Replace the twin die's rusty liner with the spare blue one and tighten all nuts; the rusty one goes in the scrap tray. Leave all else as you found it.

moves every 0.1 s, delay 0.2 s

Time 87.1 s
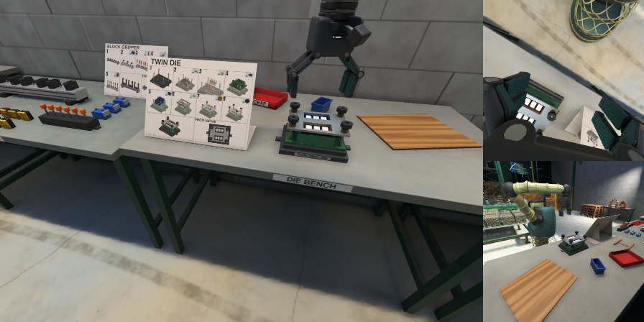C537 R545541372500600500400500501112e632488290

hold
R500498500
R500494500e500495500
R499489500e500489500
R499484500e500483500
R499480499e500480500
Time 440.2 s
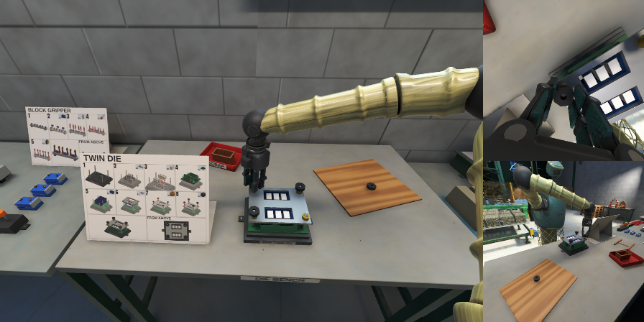C537 R512628389499600501534501406031e613526341

R501501500499552500500e491485497
R501501500499553500500e491485497
R501501499499554499500e489484497
R501501499499554499500
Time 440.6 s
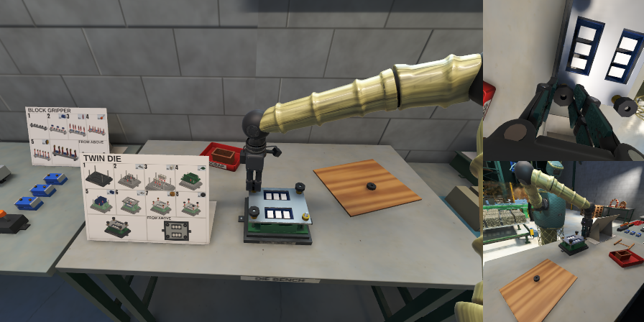C537 R512628389500600501458500409031e609520340

R501501499499555500500e486481496
R501501499499555500500e486482496
R501501499499555500500e484481495
R501501499499555500500e482479494
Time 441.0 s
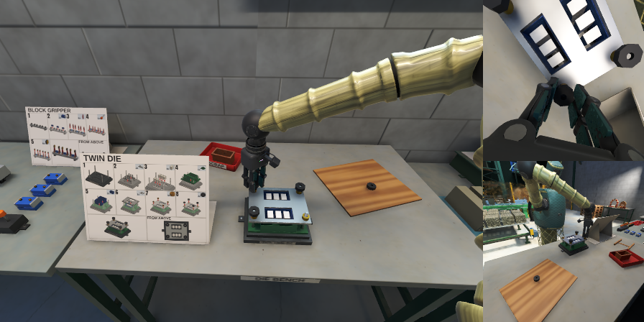C537 R512628389500600501409500458031e603511338

R501501499500556500500e480478493
R501501499500557500500
R501501499500557500500e475476492
R501501499500558500500
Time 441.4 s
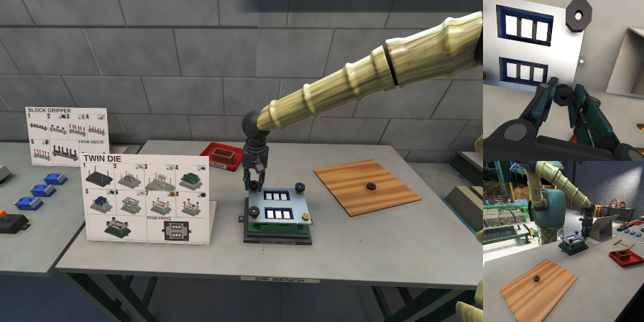C537 R512628389500600500412500548031e594501335

R501501499500558500500e468475490
R501501499500558499500e465476489
R501501499500558499500
R501501499500558499500e459477488
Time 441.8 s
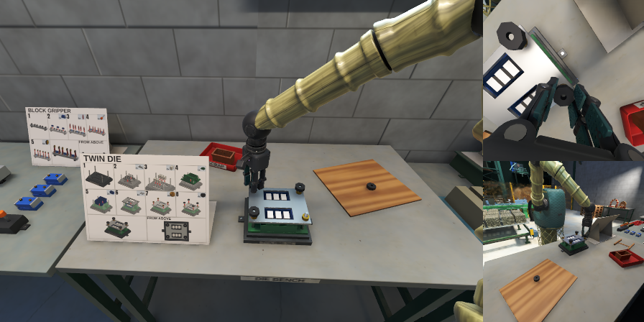C537 R512628389499600500469500595031e582491331

R501501500500549499500
R502501500500527499500
hold
hold
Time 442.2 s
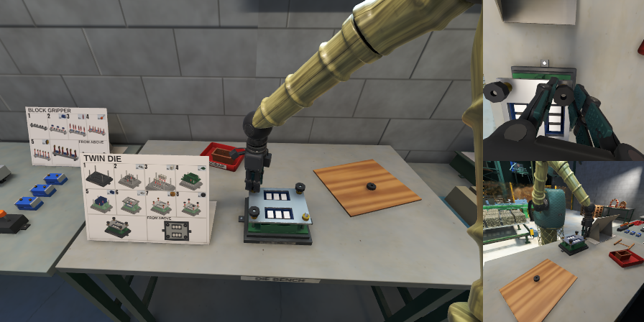C537 R512628389499600500544500590031e569484327

R502501500500500499514
hold
R501501500
hold
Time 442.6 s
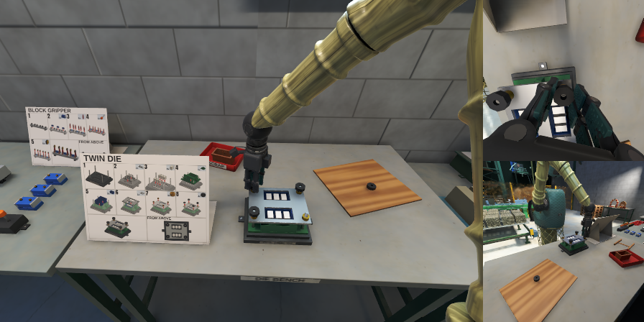C537 R512628389500600500545500589045e568484327

R499500500500498500500
R499500500500479500500e517508505
R500500500499456500500
R501500500499443500500e541523513
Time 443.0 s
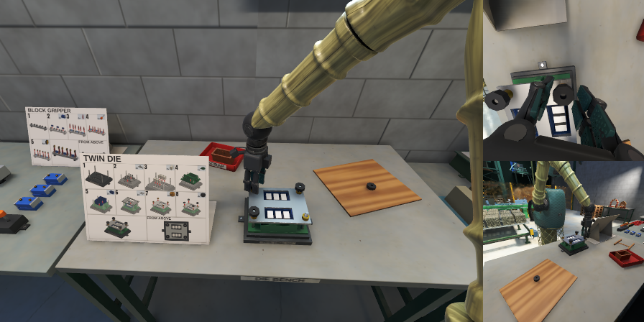C537 R512628389500600500534500594045e571485328

R500500500500441500500e541525513
R499500499500441500500
R499500499500440500500e534527511
R499500500500441500500
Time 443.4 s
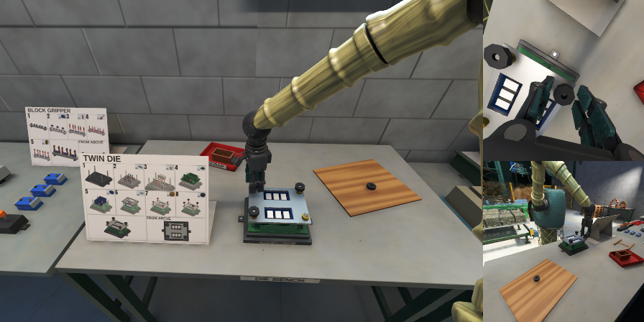C537 R512628389500600500450500587045e586495333

R500500500499443500500e528527509
R499500500499444500500
R499500500500445500500e523524507
R499500500500446501500
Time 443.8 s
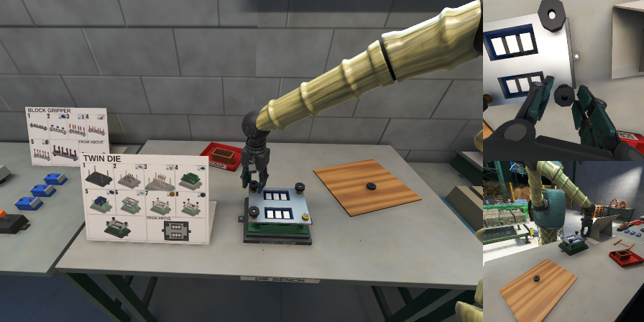C537 R512628389500600500402500518045e598506336

R500500499499446500500e518522506
R500500500500446500500
R499500500500446500500e515521505
R499500499500446500500
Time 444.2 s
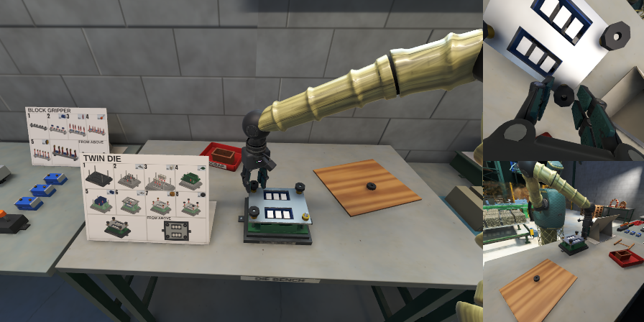C537 R512628389500600500419500442045e606515339

R500500500500447500500e512518504
R500500500500447500500
R500500500500448500500e509517503
R499500500500448500500
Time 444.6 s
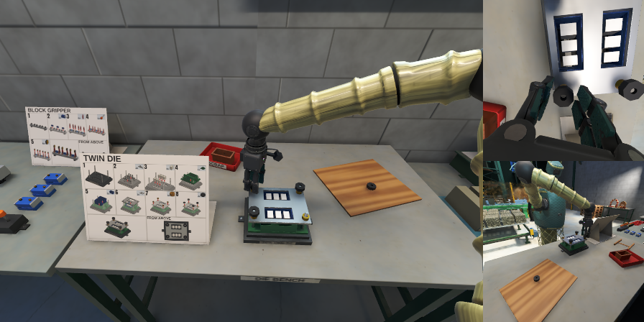C537 R512628389500600500486500401045e611523340

R500500499500448500500e508516503
R499499499500448500500
R500500500500449500500e507515503
R499500500500449500500
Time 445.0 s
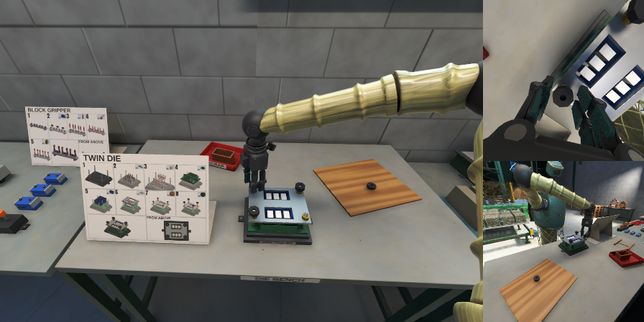C537 R512628389500600500559500419045e614529341

R500500500499448500500e506514502
R499500500500448500500
R500500500500448500500e505513502
R499499500500457500500
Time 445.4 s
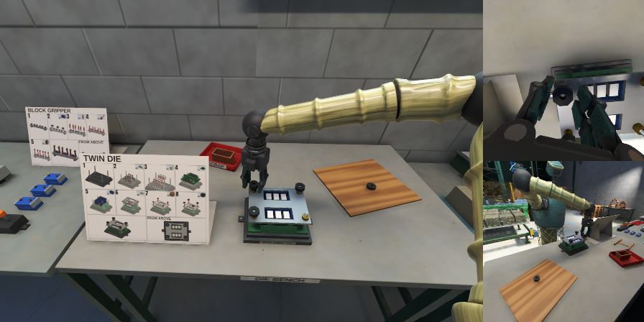C537 R512628389500600500597500474045e617534342

R500500500500470500475
R500500500500483500500
Re502505501
hold
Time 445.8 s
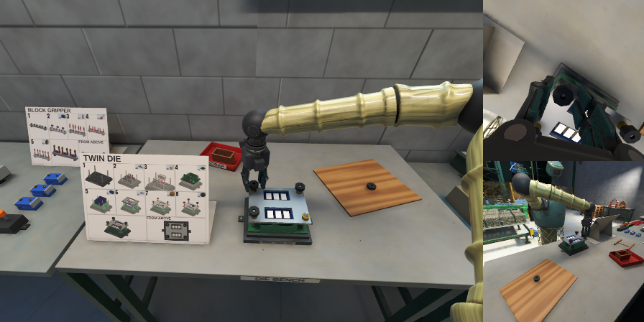C537 R512628389500600500596500530041e618537343

hold
R500500500500514500500
R500500500500534500500e498492498
R500500500500547500500
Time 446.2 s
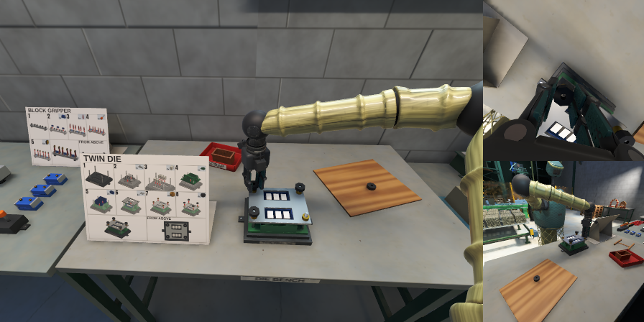C537 R512628389500600500597500525031e618538343

R500500500500551500500e496489498
R500500500500552500500
R501500500500552500500e495489498
R501500500500552500500
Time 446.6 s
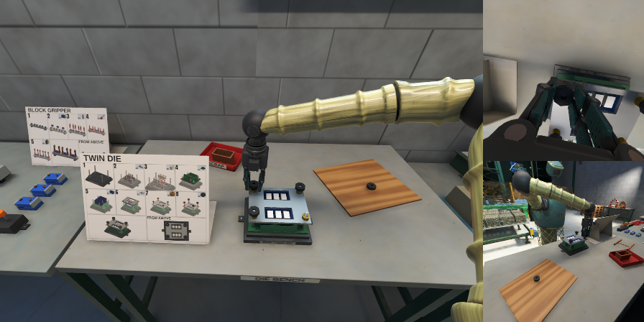C537 R512628389500600500593500463031e616533342

R501500500500552500500e494488498
R501500500500552499500
R501500500500552499500e493485497
R501500500500554499500
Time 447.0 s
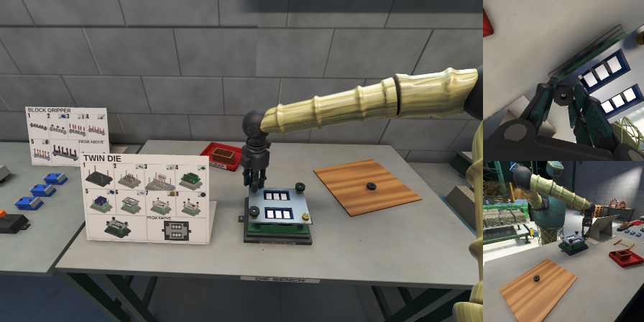C537 R512628389500600500541500409031e613527341

R501500500500554499500e491484497
R501500499500554499500
R501500499500554499500e489482496
R501500499500554499500
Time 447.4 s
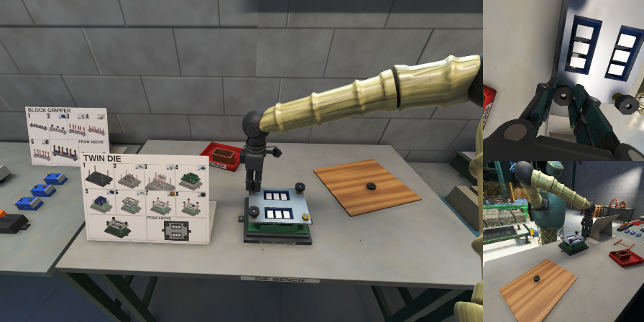C537 R512628389500600500464500407031e610520340

R501500499500554500500e487481495
R501500499500555499500
R501500499499555499500e483479495
R501501499500556499500e483480495
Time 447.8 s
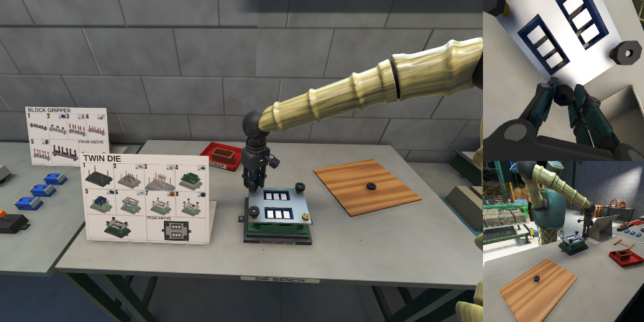C537 R512628389500600500404500472031e604512338

R501501499500556499500
R501501499500557500500e476475492
R501501499500557499500
R501501499499557499500e472475491
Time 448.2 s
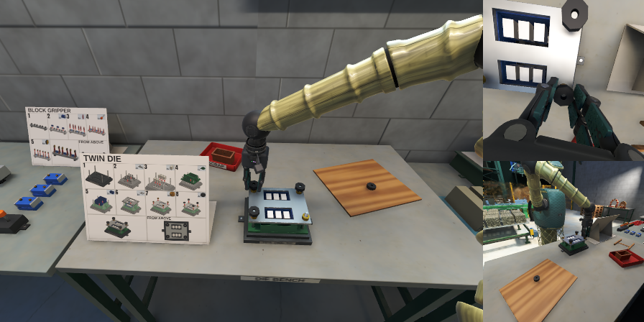C537 R512628389500600500409500542031e595502335

R501501499500557499500e471477491
R501501499500556499500
R501501499500557499500e462475489
R501501499500557499500
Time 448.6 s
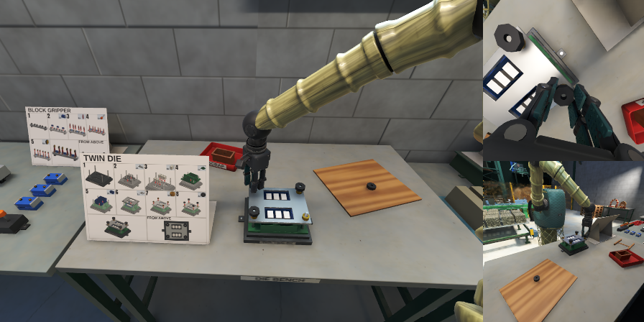C537 R512628389499600500482500598031e583492331

R501501500500546499500
R501501500500524499500e481492495
hold
hold
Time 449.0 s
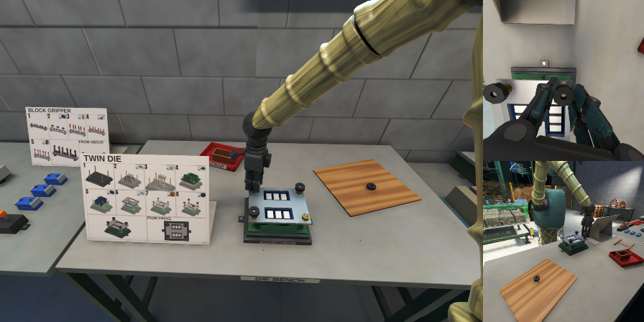C537 R512628389499600500542500591031e571485328

hold
R501501500499500499514
hold
R501500500
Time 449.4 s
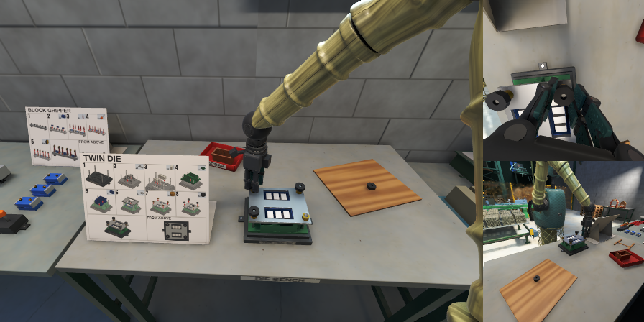C537 R512628389500600500544500590031e571485328

hold
R499499499501488500500
R499500499500465500500e523512507
R500501500500447500500
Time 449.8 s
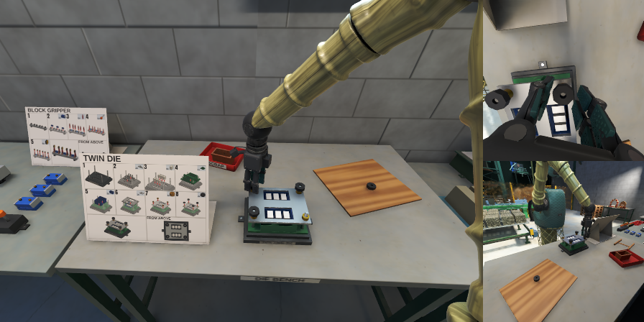C537 R512628389500600500538500592045e571485328

R501501501500441501500e540526513
R500500500499441500500e540528513
R499499500500442500500
R499500500500443500500e529525510
